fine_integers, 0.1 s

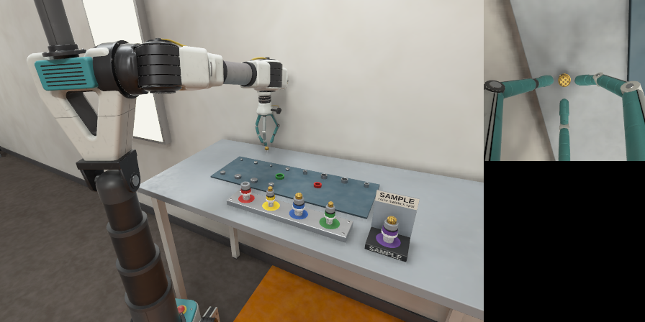R 671 -388 55, 0 0 -100, -44 90 0, 38, tips 0 -26 200, 22 12 199, -22 13 200. Base. Camera -623 -504 561, 89 17 -42, 16 -98 -8
67068,-38800,5500,-7074,30596,49,3787,0,-2569,19994,2174,1238,19902,-2199,1250,19988,0,0,0

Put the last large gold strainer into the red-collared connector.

67016,-38978,3304,-7078,30577,52,3784,0,-2563,19997,2103,1270,19893,-2197,1240,19993,1,15,0
